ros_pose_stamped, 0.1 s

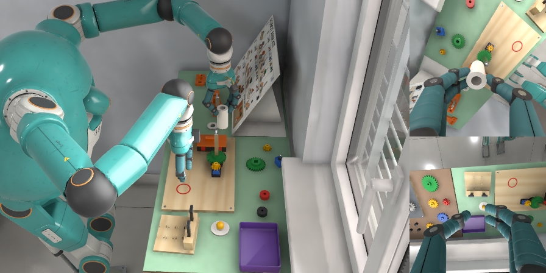R 397 -270 262, 0 0 -100, 13 99 0, 25, tips 0 -21 145, 12 21 146, -12 21 146. L 522 21 229, 3 0 -100, -92 -40 -2, 25, tips 0 21 145, 12 -21 146, -12 -20 146. Base. Camera 414 -1147 1114, 3 76 -65, 100 -7 -3
right_pose: {position: {x: 0.3968, y: -0.2697, z: 0.2623}, orientation: {x: 0.067, y: 0.998, z: -0.001, w: 0.001}}
right_gripper: {position: 0.0250}
right_thumb: {thumb_x: 0.0000, thumb_y: -0.0214, thumb_z: 0.1454}
right_index: {index_x: 0.0115, index_y: 0.0208, index_z: 0.1462}
right_middle: {middle_x: -0.0115, middle_y: 0.0207, middle_z: 0.1464}
left_pose: {position: {x: 0.5218, y: 0.0212, z: 0.2286}, orientation: {x: -0.835, y: 0.550, z: -0.012, w: 0.006}}
left_gripper: {position: 0.0245}
left_thumb: {thumb_x: 0.0000, thumb_y: 0.0208, thumb_z: 0.1447}
left_index: {index_x: 0.0115, index_y: -0.0211, index_z: 0.1463}
left_middle: {middle_x: -0.0115, middle_y: -0.0205, middle_z: 0.1463}
base: {forward: 0.0000, left: 0.0000, turn_left: 0.000}

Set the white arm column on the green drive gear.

right_pose: {position: {x: 0.3969, y: -0.2696, z: 0.2623}, orientation: {x: 0.067, y: 0.998, z: -0.001, w: 0.001}}
right_gripper: {position: 0.0253}
right_thumb: {thumb_x: 0.0000, thumb_y: -0.0212, thumb_z: 0.1453}
right_index: {index_x: 0.0115, index_y: 0.0206, index_z: 0.1462}
right_middle: {middle_x: -0.0115, middle_y: 0.0206, middle_z: 0.1460}
left_pose: {position: {x: 0.5051, y: 0.0102, z: 0.2344}, orientation: {x: -0.834, y: 0.552, z: -0.008, w: 0.003}}
left_gripper: {position: 0.0098}
left_thumb: {thumb_x: 0.0000, thumb_y: 0.0079, thumb_z: 0.1400}
left_index: {index_x: 0.0115, index_y: -0.0109, index_z: 0.1433}
left_middle: {middle_x: -0.0115, middle_y: -0.0098, middle_z: 0.1432}
base: {forward: 0.0002, left: 0.0001, turn_left: 0.000}
